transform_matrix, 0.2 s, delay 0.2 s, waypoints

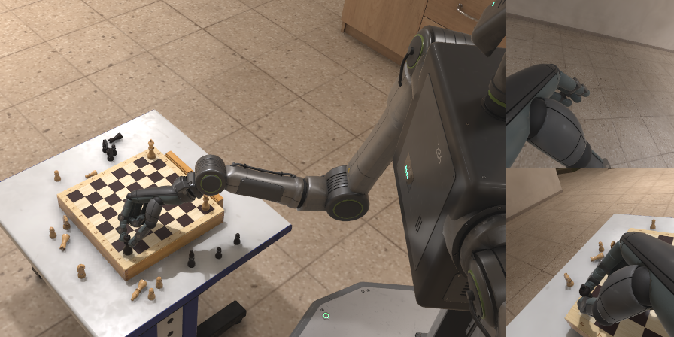R 687 -172 498, 34 63 -70, 88 -47 0, 0, tips 17 43 148, 19 70 149, 8 52 85, -11 49 76, -25 47 69. L 506 521 681, 51 -58 -63, -68 -72 11, 114, tips 18 13 147, 25 -124 148, 5 -124 149, -15 -125 145, -33 -123 122. Camera 461 796 1699, -3 -72 -70, -100 -4 9
right matrix: 0.332 0.881 0.336 0.687 0.621 -0.473 0.625 -0.172 0.710 0.001 -0.704 0.498; gripper: 0.000; thumb: 0.017 0.043 0.148; index: 0.019 0.070 0.149; middle: 0.008 0.052 0.085; ring: -0.011 0.049 0.076; little: -0.025 0.047 0.069
left matrix: 0.522 -0.681 0.514 0.506 -0.373 -0.724 -0.580 0.521 0.767 0.111 -0.632 0.681; gripper: 0.114; thumb: 0.018 0.013 0.147; index: 0.025 -0.124 0.148; middle: 0.005 -0.124 0.149; ring: -0.015 -0.125 0.145; little: -0.033 -0.123 0.122

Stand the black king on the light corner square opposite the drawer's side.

right matrix: 0.332 0.882 0.334 0.687 0.620 -0.471 0.627 -0.171 0.710 -0.001 -0.704 0.493; thumb: 0.018 0.046 0.147; index: 0.019 0.067 0.148; middle: 0.007 0.052 0.086
left matrix: 0.521 -0.681 0.515 0.506 -0.374 -0.724 -0.580 0.521 0.767 0.110 -0.632 0.682
